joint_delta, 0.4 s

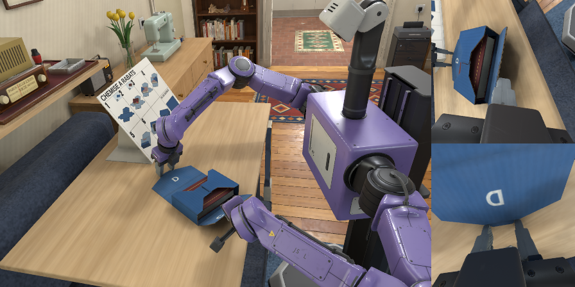R joints 117 16 57 75 -51 -94 -49, 620 -136 16, 24 -29 -93, 77 64 0, 39. L joints 95 82 88 131 -44 -59 -94, 416 144 44, 16 -73 -66, -45 54 -71, 0. Torso joints 567. Base. Camera 457 771 685, -2 -84 -54, -100 7 -7

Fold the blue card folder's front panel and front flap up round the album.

R498500499499497502499496 L514461505474503490528504 B500500500
